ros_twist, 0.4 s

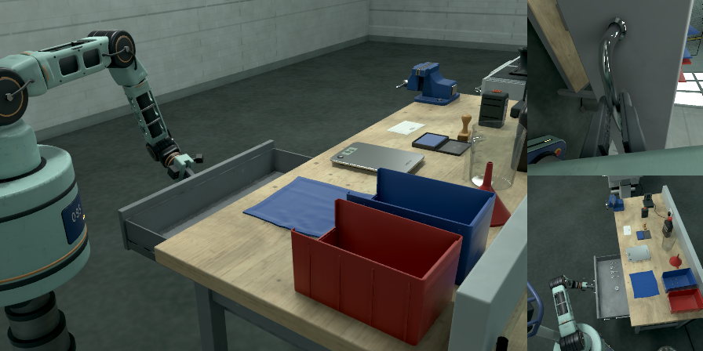R 454 303 41, 56 -73 -38, 27 -27 92, 11. Camera 531 -1109 701, 7 91 -41, 99 -10 -4

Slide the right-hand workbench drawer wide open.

twist: {linear: {x: -0.100, y: 0.103, z: 0.000}, angular: {x: 0.00, y: 0.00, z: 0.00}}
gripper: {position: 0.000}
